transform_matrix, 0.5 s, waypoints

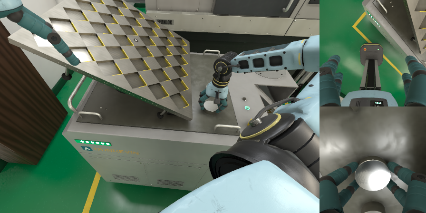R 320 -518 905, 0 1 -100, 82 58 0, 50, tips 19 -33 131, 19 33 131, -19 32 131, -19 -32 131. L 411 -20 1289, 0 0 -100, 0 -100 0, 112, tips 19 66 131, 19 -66 131, -19 -66 131, -19 66 131. Camera 113 -52 1443, 50 -41 -77, -63 -77 0
right matrix: -0.577 0.817 -0.003 0.320 0.817 0.577 0.007 -0.518 0.007 0.002 -1.000 0.905; gripper: 0.050; thumb: 0.019 -0.033 0.131; index: 0.019 0.033 0.131; middle: -0.019 0.032 0.131; ring: -0.019 -0.032 0.131
left matrix: 1.000 0.001 -0.002 0.411 0.001 -1.000 0.002 -0.020 -0.002 -0.002 -1.000 1.289; gripper: 0.112; thumb: 0.019 0.066 0.131; index: 0.019 -0.066 0.131; middle: -0.019 -0.066 0.131; ring: -0.019 0.066 0.131

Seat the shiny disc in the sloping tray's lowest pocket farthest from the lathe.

right matrix: -0.578 0.813 0.068 0.326 0.816 0.573 0.078 -0.506 0.025 0.101 -0.995 0.962; gripper: 0.035; thumb: 0.019 -0.022 0.129; index: 0.019 0.016 0.127; middle: -0.019 0.016 0.127; ring: -0.019 -0.017 0.127
left matrix: 1.000 0.002 0.000 0.412 0.002 -1.000 0.001 -0.019 0.000 -0.001 -1.000 1.289
